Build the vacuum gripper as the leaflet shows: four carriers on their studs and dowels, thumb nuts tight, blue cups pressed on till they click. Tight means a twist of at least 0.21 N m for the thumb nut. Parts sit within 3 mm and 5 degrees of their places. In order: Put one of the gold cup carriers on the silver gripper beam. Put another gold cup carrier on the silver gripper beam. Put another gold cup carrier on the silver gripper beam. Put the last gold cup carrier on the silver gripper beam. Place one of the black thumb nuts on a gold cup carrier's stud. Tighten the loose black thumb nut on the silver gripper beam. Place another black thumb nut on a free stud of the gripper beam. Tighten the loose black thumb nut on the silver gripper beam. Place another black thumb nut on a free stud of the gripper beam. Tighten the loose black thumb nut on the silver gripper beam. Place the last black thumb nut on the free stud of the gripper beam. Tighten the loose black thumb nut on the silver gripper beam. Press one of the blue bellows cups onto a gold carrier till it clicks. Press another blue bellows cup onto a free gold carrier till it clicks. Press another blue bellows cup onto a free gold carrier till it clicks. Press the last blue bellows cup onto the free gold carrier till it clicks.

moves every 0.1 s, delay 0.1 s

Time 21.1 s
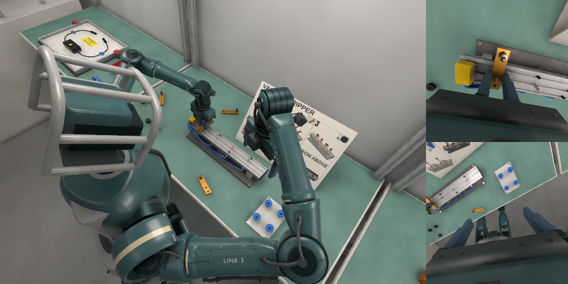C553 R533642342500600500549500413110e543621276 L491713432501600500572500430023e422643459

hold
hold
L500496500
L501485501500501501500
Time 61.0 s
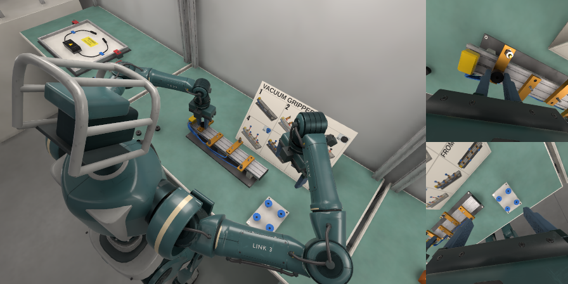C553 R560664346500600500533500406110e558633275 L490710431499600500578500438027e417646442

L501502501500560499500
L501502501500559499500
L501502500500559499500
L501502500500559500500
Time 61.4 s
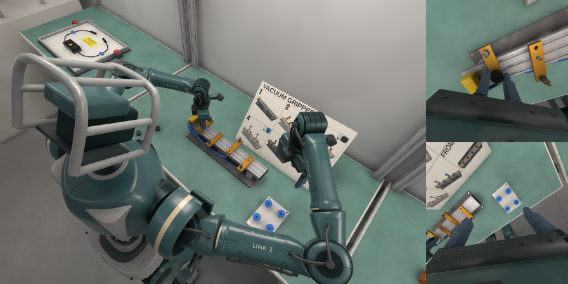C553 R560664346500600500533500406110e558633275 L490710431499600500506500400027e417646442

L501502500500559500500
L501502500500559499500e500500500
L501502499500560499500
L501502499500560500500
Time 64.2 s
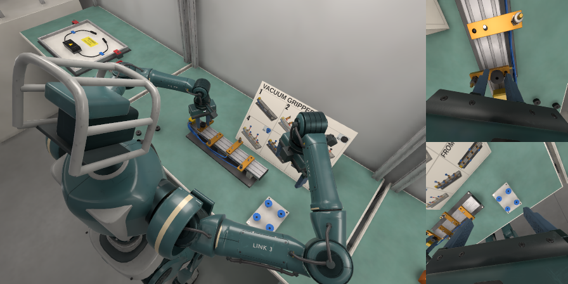C553 R560664346500600500533500406110e558633275 L490710431499600500410499456034e417647442

L500500500500438500500
L500500500500438500500
L500500500500438500500
L500500500500438500500
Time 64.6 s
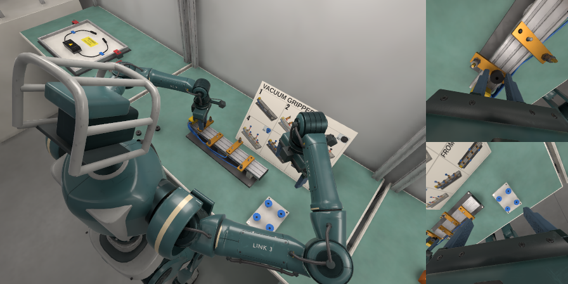C553 R560664346500600500533500406110e558633275 L490710431500600500478500402034e417646442

L500500500500437500500
L500500500500438500500
L500500500500438500500e500497500
L500500500500438500500
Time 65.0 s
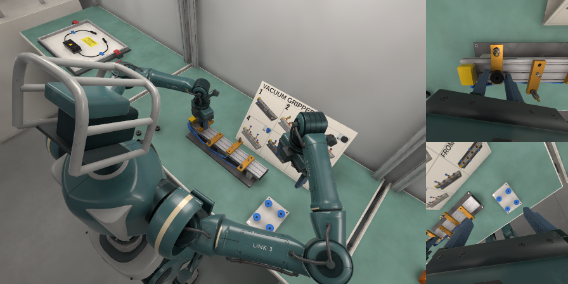C553 R560664346500600500533500406110e558633275 L490710431500600500562500422034e416646442

L500500500500438501500
L500501500500438501500
L500500500500438500500
L500500500500438500500
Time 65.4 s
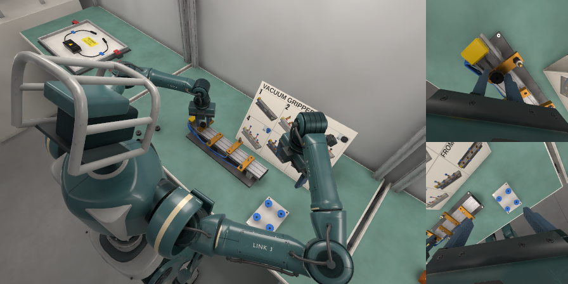C553 R560664346500600500533500406110e558633275 L490710431500600500600500499034e417646442

L500500500500440500500e500497500
Re500502501 L500500500500451500500
L500500500500465500466e500498500
L500500500500481501500
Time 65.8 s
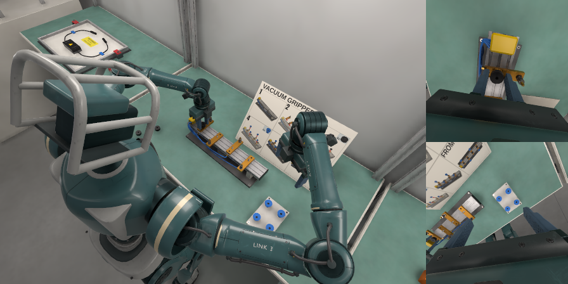C553 R560664346500600500533500406110e558633275 L491710431500600500569500572034e417645442

L501498500500493500500
hold
hold
hold
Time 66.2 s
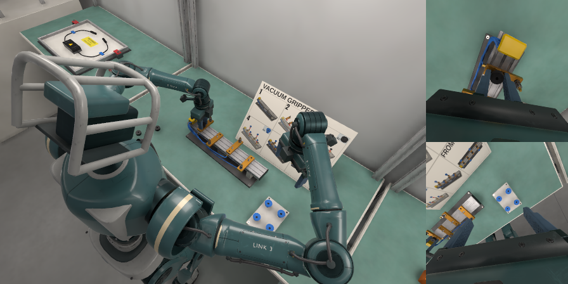C553 R560664347500600500533500406110e558633275 L490710431500600500555500583027e417645442

hold
L500499500500525500500
L500499500500550500500
L500499500500562500500
L500499500500562500500
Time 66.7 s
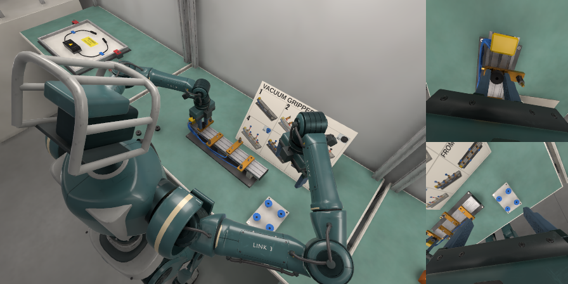C553 R560664346500600500533500406110e558633275 L490710431500600500580500560027e417645442

L500499500500562500500
L500499500500562500500
Re500501500 L500499500500562500500e500498500
L500499500500563500500
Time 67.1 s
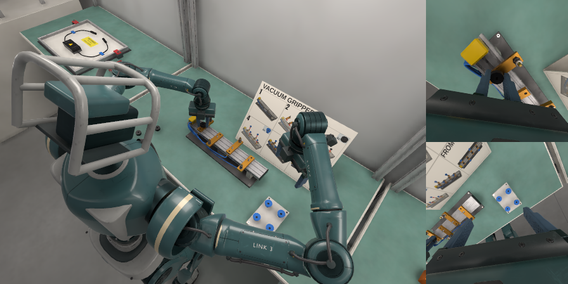C553 R560664346500600500533500406110e558633275 L490710431500600500597500476027e417646442

L500499500500562500500
L500499500500563500500
L500499500500562500500
L500499500500561500500
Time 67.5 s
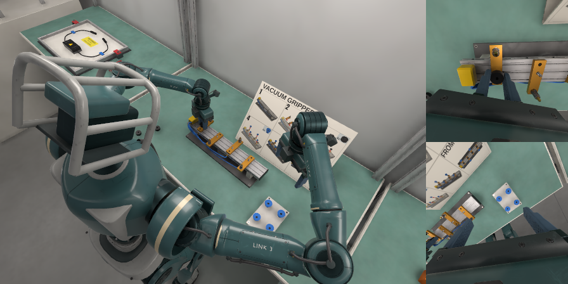C553 R560664346500600500533500406110e558633275 L490710431500600500541500409027e417646442

L500499500500562500500
L500499500500563500500e499498500
L500499500500563500500
L500499500500562500500
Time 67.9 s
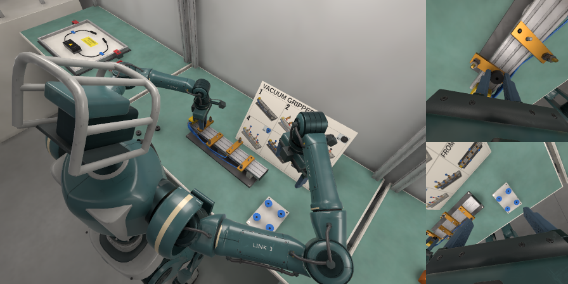C553 R560664346500600500533500406110e558633275 L490710431500600500456500410027e417646442

L500499500500562500500
L500499500500562500500
L500499500500562500500
L500499500500563500500
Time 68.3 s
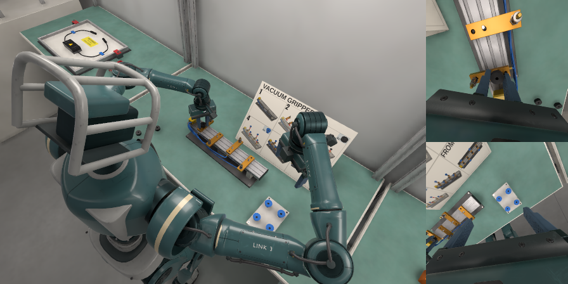C553 R560664346500600500533500406110e558633275 L490710431500600500402500478027e417647442

Re500501500 L500499500500563500500e500497500
L500499500500562500500
L500499500500562500500
L500499500500561500500
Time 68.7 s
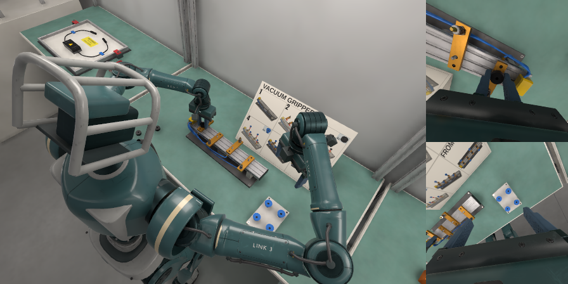C553 R560664346500600500533500406110e558633275 L490710431500600500429500570027e417647442

L500499500500550500500
L500499500500535500515
L500499500500519500507
hold
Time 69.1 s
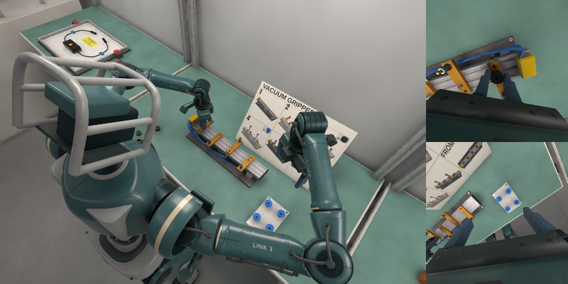C553 R560664346500600500533500406110e558633275 L490710431500600500481500598033e417647442

L500501500
L500501500500496500500
L500501500500475500500
L500500500500452500500
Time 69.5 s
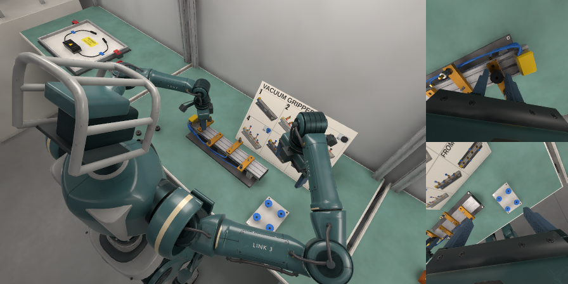C553 R560664346500600500533500406110e558633275 L491710431500600500482500598034e417647442

Re500501500 L500500500500441500500e500497500
L500500500500439500500
L500500500500438500500
L500500500500437500500
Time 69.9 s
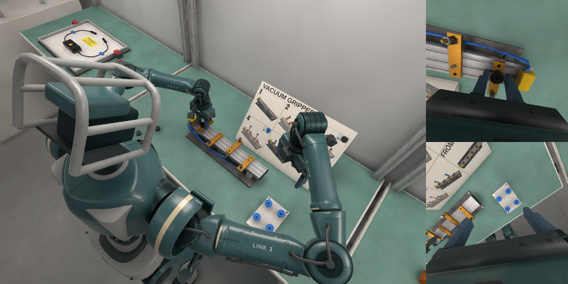C553 R560664346500600500533500406110e558634275 L490710431499600500422499562034e417646442

L500500500500438500500
L500500500500438500500
L500500500500438500500
L500500500500439500500
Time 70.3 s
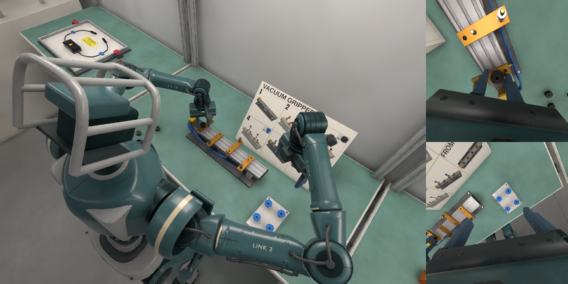C553 R560664346500600500533500406110e558634275 L490710431499600500403499477034e417647442

L500500500500439500500e499497500
L500500500500438500500
L500499500500437500500
L500500500500438500500
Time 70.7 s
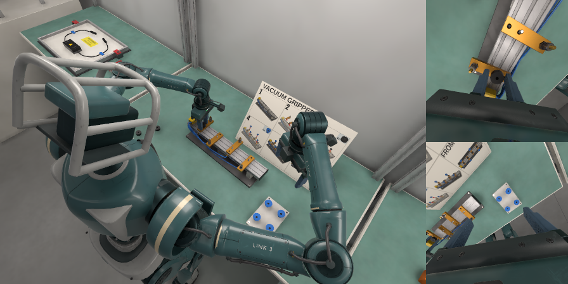C553 R560664346500600500533500406110e558633275 L490710431499600500456500410034e417646442

L500500500500438500500
L500500500500438500500
L500500500500437500500
L500500500500438500500
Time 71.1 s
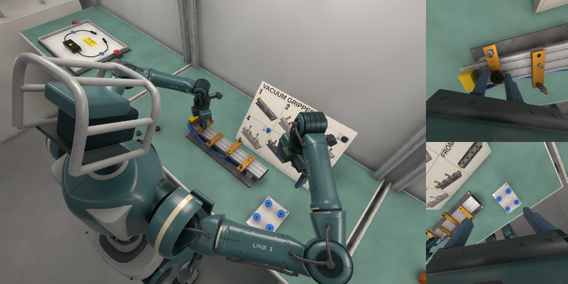C553 R560664346500600500533500406110e558633275 L490710431500600500542500409034e417646442

L500500500500439500500e500497500
L500500500500438500500
L500500500500437500500
L500500500500438501500
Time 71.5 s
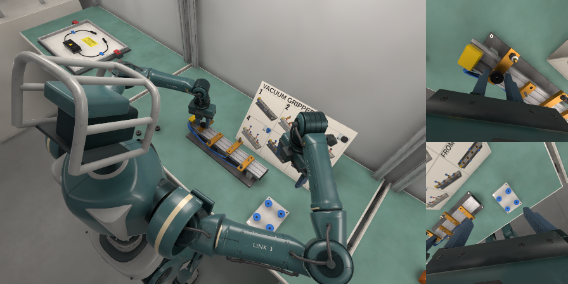C553 R560664346500600500533500406110e558633275 L490710431500600500597500476034e416646442

L500500500500438501500
L500500500500440500500
Re500501500 L500500500500451500500e500496500
L500500500500465500466
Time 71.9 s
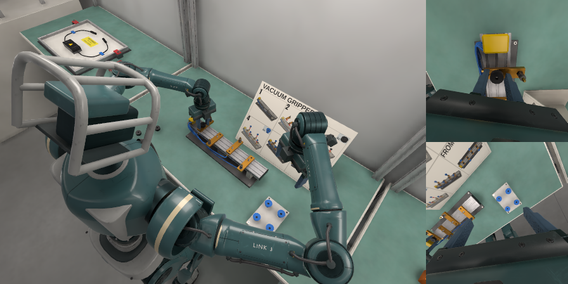C553 R560664346500600500533500406110e558633275 L490710431500600500580500560034e417646442

L500500500500481500500
hold
hold
hold
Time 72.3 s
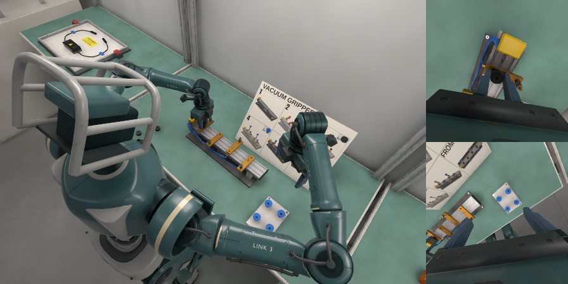C553 R560664346500600500533500406110e558633275 L490710431500600500556500583027e417645442

hold
L500500500500525500500
L500500500500550500500
L500500500500561500500
L500500500500562500500
